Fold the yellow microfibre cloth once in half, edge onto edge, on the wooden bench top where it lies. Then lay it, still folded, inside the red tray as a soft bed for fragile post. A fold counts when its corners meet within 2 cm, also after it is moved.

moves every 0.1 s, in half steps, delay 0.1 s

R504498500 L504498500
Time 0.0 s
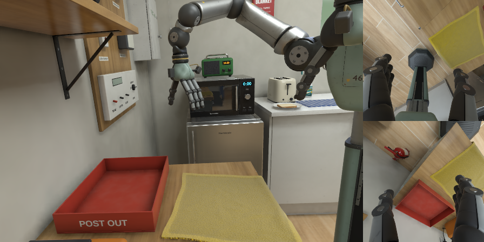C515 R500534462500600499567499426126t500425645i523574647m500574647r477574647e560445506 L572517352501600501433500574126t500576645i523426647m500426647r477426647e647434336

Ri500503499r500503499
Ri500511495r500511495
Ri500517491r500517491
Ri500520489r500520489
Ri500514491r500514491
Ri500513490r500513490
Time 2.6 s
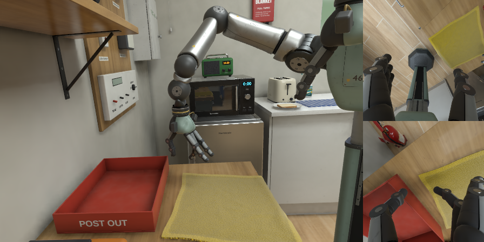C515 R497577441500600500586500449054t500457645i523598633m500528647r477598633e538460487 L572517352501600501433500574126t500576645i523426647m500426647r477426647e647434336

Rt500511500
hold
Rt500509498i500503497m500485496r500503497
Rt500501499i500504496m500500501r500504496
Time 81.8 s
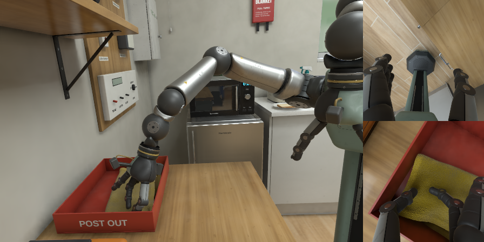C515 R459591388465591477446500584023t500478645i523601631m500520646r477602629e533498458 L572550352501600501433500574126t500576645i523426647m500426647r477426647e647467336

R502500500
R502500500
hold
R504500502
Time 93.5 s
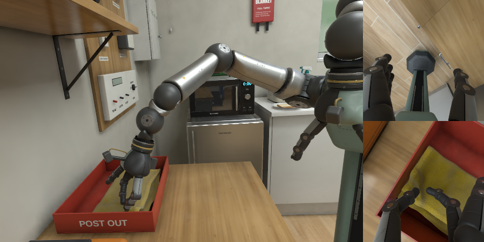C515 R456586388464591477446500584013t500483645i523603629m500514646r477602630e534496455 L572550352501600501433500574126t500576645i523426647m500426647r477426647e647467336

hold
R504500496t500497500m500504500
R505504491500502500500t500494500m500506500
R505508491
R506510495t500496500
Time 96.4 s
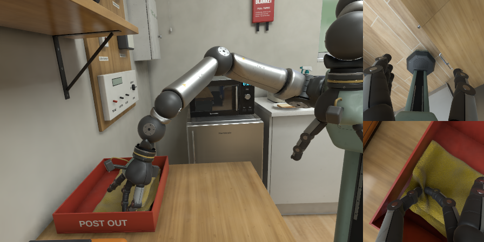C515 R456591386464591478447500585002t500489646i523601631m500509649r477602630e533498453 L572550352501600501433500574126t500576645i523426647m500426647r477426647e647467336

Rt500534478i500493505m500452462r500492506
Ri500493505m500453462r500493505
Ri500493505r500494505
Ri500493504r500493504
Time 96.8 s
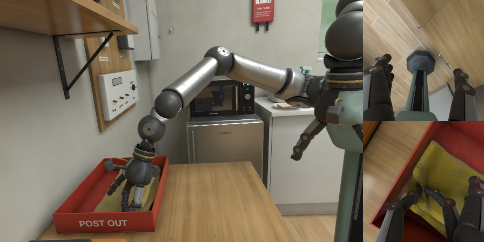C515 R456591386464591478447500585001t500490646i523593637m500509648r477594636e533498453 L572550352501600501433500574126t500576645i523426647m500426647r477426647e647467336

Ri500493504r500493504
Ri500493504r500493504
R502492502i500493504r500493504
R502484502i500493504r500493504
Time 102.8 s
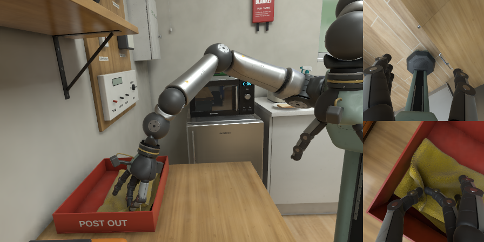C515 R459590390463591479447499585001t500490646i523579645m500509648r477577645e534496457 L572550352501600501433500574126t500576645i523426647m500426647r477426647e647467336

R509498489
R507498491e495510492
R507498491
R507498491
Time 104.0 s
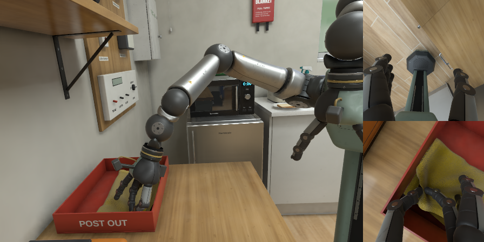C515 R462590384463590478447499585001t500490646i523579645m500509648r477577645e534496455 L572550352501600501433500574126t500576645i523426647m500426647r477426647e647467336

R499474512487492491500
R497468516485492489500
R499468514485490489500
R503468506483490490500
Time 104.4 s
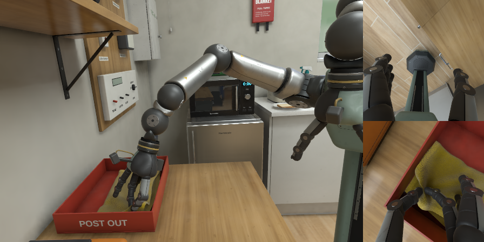C515 R461586386470590470443509582001t500490646i523579645m500509648r477577645e533496461 L572550352501600501433500574126t500576645i523426647m500426647r477426647e647467336

R508470499483490488500
R511474491485492489500
R515482485487494493500
R516492480492496497500
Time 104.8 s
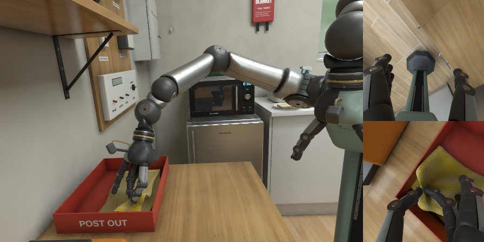C515 R462580386480588457439523576001t500490646i523579645m500509648r477577645e533497468 L572550352501600501433500574126t500576645i523426647m500426647r477426647e647467336

R516498480496498498500
R511498487
R506498495
hold
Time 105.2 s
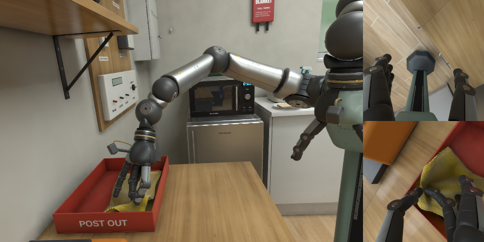C515 R465580382482587454438527574001t500490646i523579645m500509648r477577645e533497468 L572550352501600501433500574126t500576645i523426647m500426647r477426647e647467336

hold
R504506500502502502500
R504514500504502504500
R504518500506502503500
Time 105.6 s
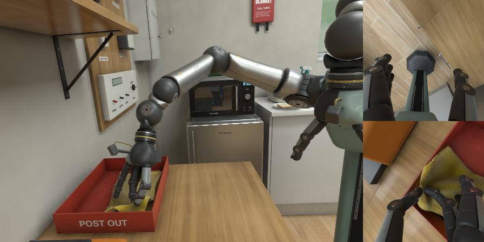C515 R465581382481587455438525575001t500490646i523579645m500509648r477577645e533497468 L572550352501600501433500574126t500576645i523426647m500426647r477426647e647467336

R502516502507504505500
R500516504511508509500
R501516506515508509500
R501514508515508509500e499502470
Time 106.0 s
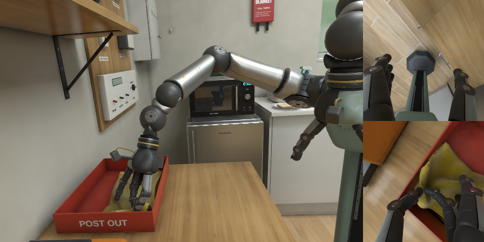C515 R464585383475589462441517579001t500490646i523579645m500509648r477577645e533497465 L572550352501600501433500574126t500576645i523426647m500426647r477426647e647467336

R497514508515508509500
R497512508513506509500
R497508508511506509500
R499504506
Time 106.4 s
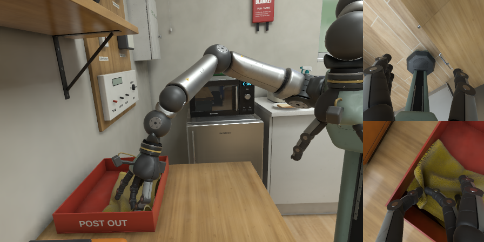C515 R463589385468590472444505583001t500490646i523579645m500509648r477577645e533496460 L572550352501600501433500574126t500576645i523426647m500426647r477426647e647467336

hold
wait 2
Rt500530481i500502499m500456467r500503499
Rt500516491i500511494m500474484r500512494
Rt500499498i500514492m500498496r500522487
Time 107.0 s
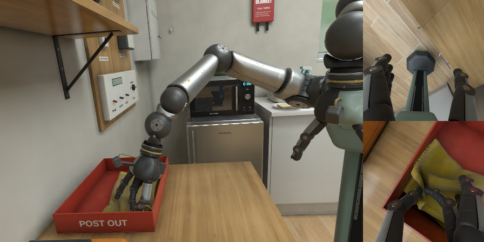C515 R462589385466590474445503583001t500490646i523580645m500509648r477579645e534496458 L572550352501600501433500574126t500576645i523426647m500426647r477426647e647467336

Rt500492499i500519487m500507498
Rt500492500i500515489m500508499r500515489
Rt500491500i500509492m500508499
Rt500496500i500505495m500504500
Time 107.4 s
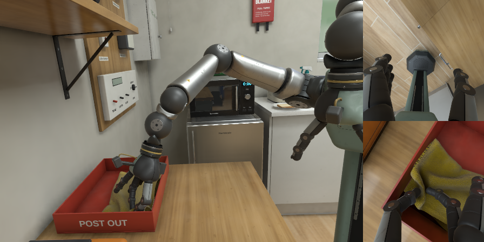C515 R462589385466590474445503583012t500484645i523599632m500515646r477600632e534496458 L572550352501600501433500574126t500576645i523426647m500426647r477426647e647467336

Rt500499500m500501500
Rm500499501
hold
hold
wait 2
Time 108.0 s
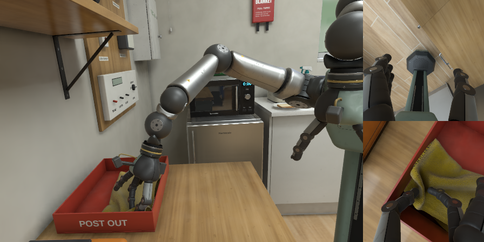C515 R462589385466590474445503583016t500482645i523602629m500516647r477602630e534496458 L572550352501600501433500574126t500576645i523426647m500426647r477426647e647467336

R504484502t500497500m500503500
R502468504502500500500t500496500m500504500
R501458508
R499458512t500498500
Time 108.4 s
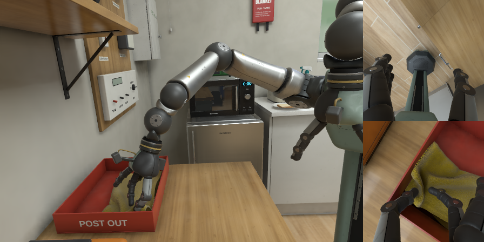C515 R462585386466591475445503583021t500480645i523602629m500519647r477602630e534495459 L572550352501600501433500574126t500576645i523426647m500426647r477426647e647467336

R500464518502502500500
R498468526504504502500
R499470528
R500474526502502502500
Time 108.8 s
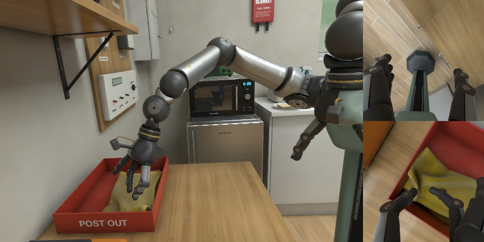C515 R461578391465591477446501584024t500478645i523602629m500520647r477602630e536490461 L572550352501600501433500574126t500576645i523426647m500426647r477426647e647467336

R501484516502500502500
hold
hold
hold
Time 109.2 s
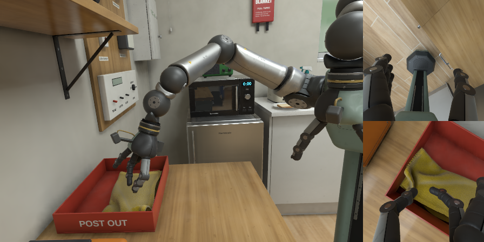C515 R461576393465591478446500584024t500478645i523602629m500520647r477602630e537489463 L572550352501600501433500574126t500576645i523426647m500426647r477426647e647467336

R500498520502488498500t500498500m500501500
R496500545506476495500t500495500m500505500e494510523
R493502557507470493500t500492500m500508500
R491502561507466491500t500489500m500511500
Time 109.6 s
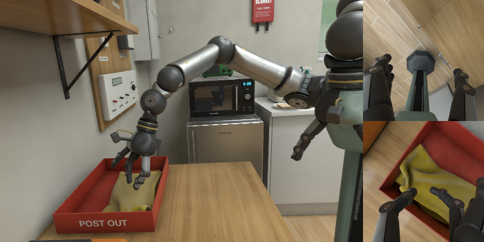C515 R460576399469592476437499577028t500476645i523602629m500522647r477602630e537489466 L572550352501600501433500574126t500576645i523426647m500426647r477426647e647467336

R493502561509466491500t500488500m500512500
R493502561509466493500
R493502557509464493500i500500501
R495506553507468491500
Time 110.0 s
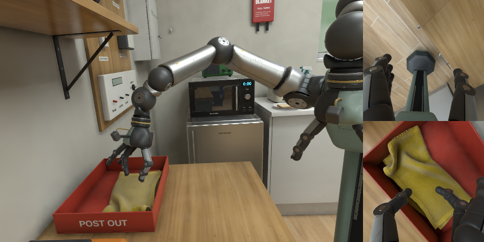C515 R458577413482595476418499558051t500465645i523602629m500534647r477602629e537489470 L572550352501600501433500574126t500576645i523426647m500426647r477426647e647467336

R495516553505480493500
R495528557504490498500i500499500
R497530551
R500526540
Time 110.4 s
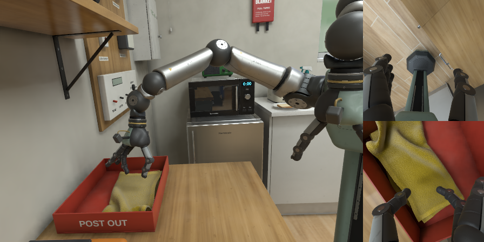C515 R456582425488597477411500546054t500463645i523602630m500535647r477602629e536491471 L572550352501600501433500574126t500576645i523426647m500426647r477426647e647467336

R502514522i500504497
Ri500504496
hold
Ri500501499
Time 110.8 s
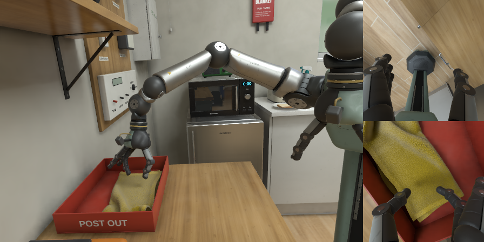C515 R456585429488597477411500546054t500463645i523602630m500535647r477602629e536493474 L572550352501600501433500574126t500576645i523426647m500426647r477426647e647467336

R502500500
R502510500
R504522500
R504528498
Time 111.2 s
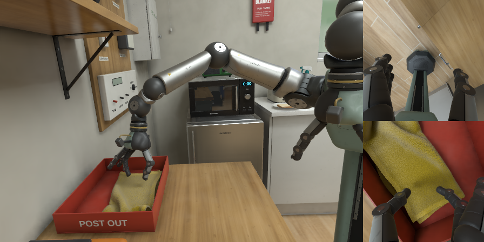C515 R456587428488597477411500546054t500463645i523603629m500535647r477602629e536493474 L572550352501600501433500574126t500576645i523426647m500426647r477426647e647467336

R504524498
R504512500
hold
hold
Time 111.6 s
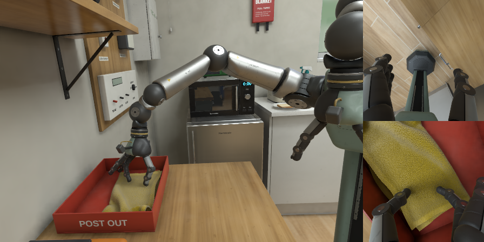C515 R456592428488597477411500546054t500463645i523602629m500535647r477602629e534496474 L572550352501600501433500574126t500576645i523426647m500426647r477426647e647467336

hold
R502500500
hold
hold
R504498500
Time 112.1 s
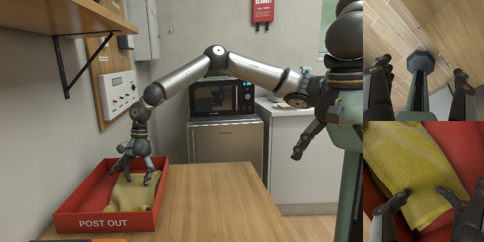C515 R456592428488597477411500546054t500463645i523602629m500535647r477602629e534496474 L572550352501600501433500574126t500576645i523426647m500426647r477426647e647467336

Rt500499500
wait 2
R500500500m500500499
R494500501
R488498501
R484498501m500501500
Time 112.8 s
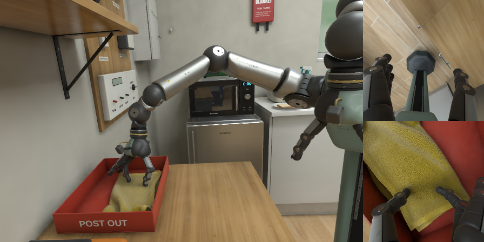C515 R454592428488597477411500546054t500463645i523602629m500535646r477602629e534496473 L572550352501600501433500574126t500576645i523426647m500426647r477426647e647467336

R484498499
R486500499
R486498501
R484498501m500502501
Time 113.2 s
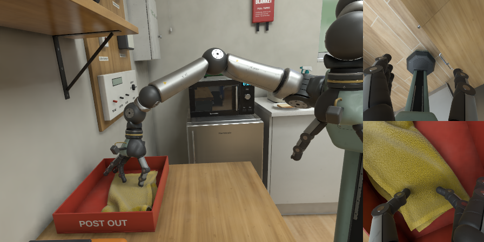C515 R451592428488597477411500546054t500462645i523602629m500535646r477602629e533499470 L572550352501600501433500574126t500576645i523426647m500426647r477426647e647467336

R488498501
R496500500
hold
hold
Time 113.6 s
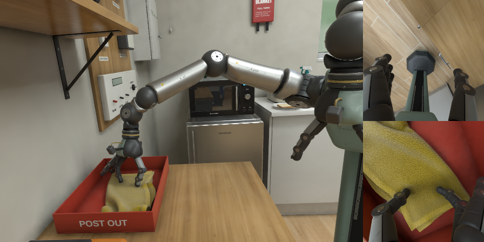C515 R448592428488597477411500546055t500462645i523602629m500536647r477602629e532500468 L572550352501600501433500574126t500576645i523426647m500426647r477426647e647467336

Rt500501500
hold
hold
hold
hold
hold
hold
hold
hold
hold
hold
hold
Rt500501500
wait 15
Rt500502501
hold
Rt500501500
Rt500501500m500500501
hold
hold
R504484500
R506470499m500501500e507482493
R512464499t500500499e512472495
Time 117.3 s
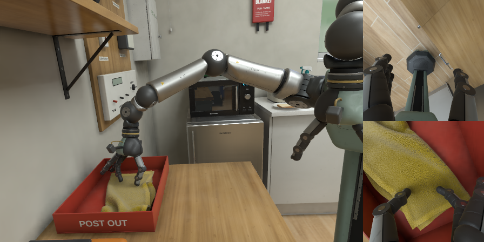C515 R448590428488597477411500546054t500464645i523602629m500536647r477602629e532500468 L572550352501600501433500574126t500576645i523426647m500426647r477426647e647467336

R516468499t500499499m500500499e512474497
R512480499e508486495
Rt500499500
R502496500
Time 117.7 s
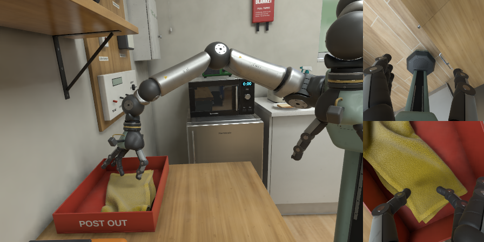C515 R450586428488597477411500546054t500463645i523602629m500535647r477602629e535494468 L572550352501600501433500574126t500576645i523426647m500426647r477426647e647467336

hold
hold
Rt500494502i500496503m500506502r500496503
Rt500482504i500487510m500518503r500488509
R504498500t500473503i500478515m500526502r500481513
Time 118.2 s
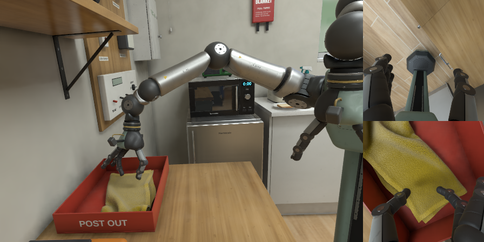C515 R450585428488597477411500546056t500462645i523602630m500536647r477602630e535494468 L572550352501600501433500574126t500576645i523426647m500426647r477426647e647467336

Rt500469499i500476514m500532498r500476513
Ri500482509
Rm500514497r500489505
Rt500491498r500496502
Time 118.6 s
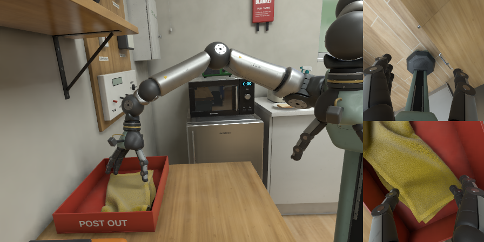C515 R450586428488597477411500546117t500433647i523578645m500569648r477578644e535494468 L572550352501600501433500574126t500576645i523426647m500426647r477426647e647467336

hold
Rt500498499i500498501m500499500r500498501
R508496501500508500500t500506499i500495500m500495500r500495500
R516496501500520500500t500510499i500491500m500492500r500491500
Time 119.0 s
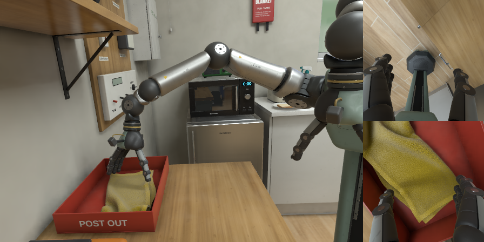C515 R450586428488597477411500546126t500425645i523574646m500573647r477574646e535494468 L572550352501600501433500574126t500576645i523426647m500426647r477426647e647467336

R522494500502528502500t500511499i500489500m500490500r500489500
R524494502502532502500t500509500i500489500m500490500r500489500
R524494502502534500500t500502501i500499500m500499500r500499500
R524496500502534500500t500508502i500495501m500496501r500496501
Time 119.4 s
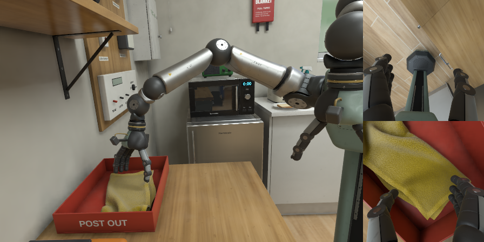C515 R454585429484597481422499562107t500437645i523563647m500562647r477562647e537490471 L572550352501600501433500574126t500576645i523426647m500426647r477426647e647467336

R524496500502532500500t500496500i500498500m500499500r500499500
R524494500504534500500t500500499i500495500m500496500r500496500
R522494500504534500500t500501498m500497499r500497499
R522496500502534500500
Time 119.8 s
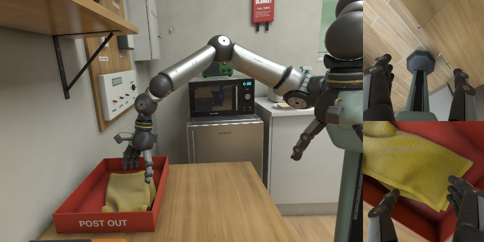C515 R458585429480597488441498581104t500437646i523559647m500559647r477560647e539487472 L572550352501600501433500574126t500576645i523426647m500426647r477426647e647467336

R524502500502530502500t500510501i500495500m500496500r500496500e496508504
R528508501502528502500t500499500i500501500m500500499r500499500e493514513
R528512501502526500500t500499500i500501500m500501500r500501500e493514509
R524512500502520500500t500498499r500501500e494510499
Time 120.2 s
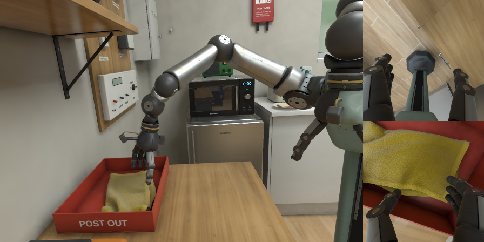C515 R463586429477597494462496592095t500442646i523555647m500556647r477556647e539488474 L572550352501600501433500574126t500576645i523426647m500426647r477426647e647467336

R518510500502512500500r500501500
hold
hold
hold
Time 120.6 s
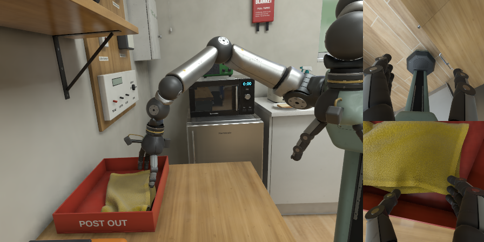C515 R466588429477597498471496596099t500441645i523557647m500558646r477557647e538489475 L572550352501600501433500574126t500576645i523426647m500426647r477426647e647467336

R504506500502498502500
R504514500504498502500
R502516500504498502500
R502514500
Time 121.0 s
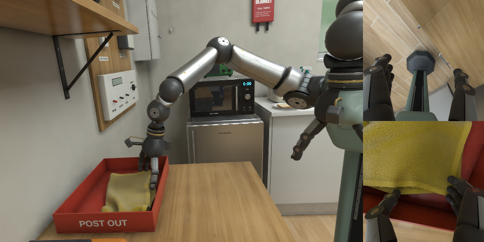C515 R466590429477597499470494595099t500440645i523557647m500558646r477557647e538489474 L572550352501600501433500574126t500576645i523426647m500426647r477426647e647467336

R504506500502498500500
hold
hold
hold
hold
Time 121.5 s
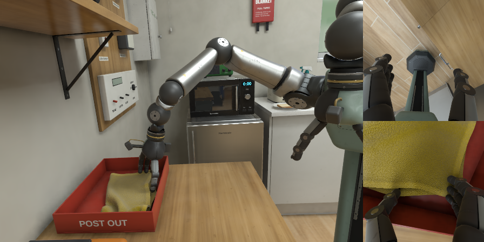C515 R466592429476597500469492595099t500440645i523557647m500558646r477557647e537490473 L572550352501600501433500574126t500576645i523426647m500426647r477426647e647467336

R502500500
R502502500t500501501
hold
R502502502
R502502502
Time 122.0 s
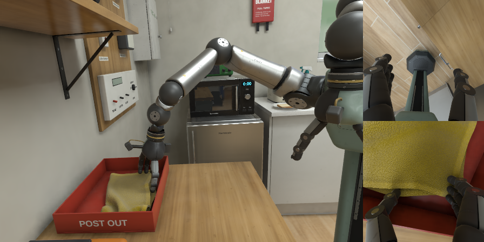C515 R466592429476597500469493595099t500441645i523557647m500558646r477557647e537490473 L572550352501600501433500574126t500576645i523426647m500426647r477426647e647467336

R502500502
Rt500501500
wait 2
R502502500502498502500
R500502500502494502500
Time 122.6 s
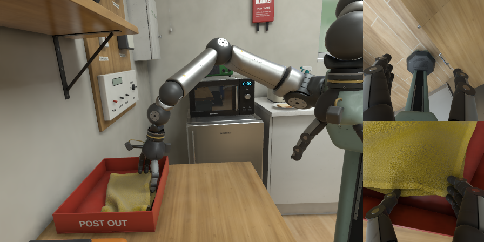C515 R466592429477597500469493595099t500441645i523557647m500558646r477557647e537490473 L572550352501600501433500574126t500576645i523426647m500426647r477426647e647467336

R498502500500494500500
R500504502498496498500
R502502502496498498500
hold
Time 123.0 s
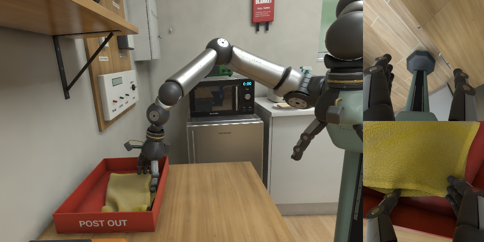C515 R465592429477597497466494594099t500441645i523557647m500558646r477557647e537490474 L572550352501600501433500574126t500576645i523426647m500426647r477426647e647467336

hold
hold
R502502502
hold
